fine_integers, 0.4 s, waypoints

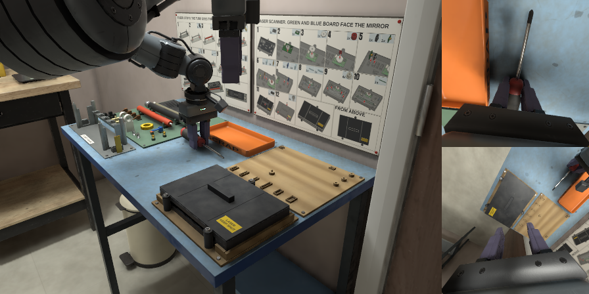R 338 -170 266, 0 0 -100, 72 70 0, 48. L 448 110 12, 0 6 -100, -100 6 1, 27. Base. Camera -34 -605 385, 56 72 -41, 78 -63 -3
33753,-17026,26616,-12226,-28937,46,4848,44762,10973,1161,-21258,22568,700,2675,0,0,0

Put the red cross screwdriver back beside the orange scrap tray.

33793,-17015,26647,-12226,-28938,46,4848,44747,10925,691,-21258,22574,702,954,10,5,0
